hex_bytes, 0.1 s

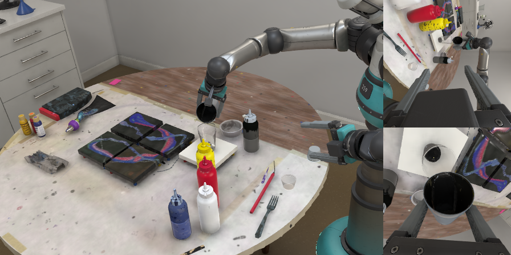R -29 782 1296, -20 90 39, -89 -33 30, 64. L 228 648 881, -49 41 77, -22 -91 34, 72. Camera 1702, -6 55 84, 99 11 0

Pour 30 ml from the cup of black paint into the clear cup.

80080080080080080043080080080080080080018A
